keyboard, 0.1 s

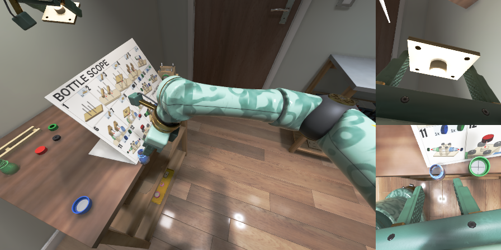R -114 357 246, -47 88 7, 15 0 99, 47. L -370 80 525, -5 55 83, -100 -8 0, 85. Base. Head 3 48. Camera 1220, 0 74 67, 100 0 0

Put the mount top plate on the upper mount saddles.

R> a7 f7 L> x10
